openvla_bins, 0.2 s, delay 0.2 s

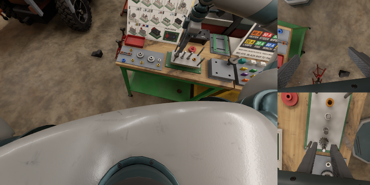R 260 -276 572, 0 36 93, -24 91 -35, 34. L -369 -367 412, 0 36 93, -98 16 -6, 128. Head -10 69. Camera 548, 0 -36 -93

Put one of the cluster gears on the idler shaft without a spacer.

113 127 125 128 128 128 88 128 128 128 128 128 128 255 128 128
